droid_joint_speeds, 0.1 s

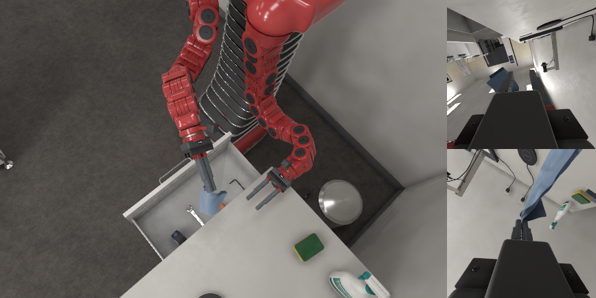R joints -65 23 20 18 48 -25 135, 563 430 511, 32 90 -31, -87 15 -47, 2. L joints 89 4 -1 28 83 -31 114, 438 532 297, 100 0 -8, 2 98 18, 35. Torso joints 638. Camera 739 561 1395, -29 -21 -93, -75 66 9

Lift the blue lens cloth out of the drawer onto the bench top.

[-0.06, 0.02, 0.04, -0.02, 0.02, 0.00, -0.03, 1.00, -0.01, 0.00, 0.01, 0.01, 0.01, 0.00, 0.03, 0.56, 0.087]
